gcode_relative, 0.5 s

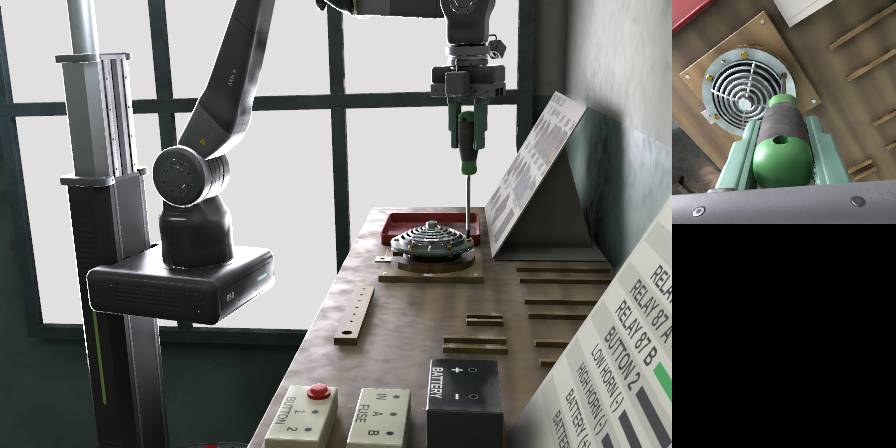R 624 -43 219, 0 1 -100, 96 -27 0, 31. Base. Camera 893 -1253 378, -38 90 -23, 93 38 -4

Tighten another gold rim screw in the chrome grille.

G91 G1 X-2.4 Y2.1 Z0.0 A-0.2 B0.1 C-29.3 S21.5
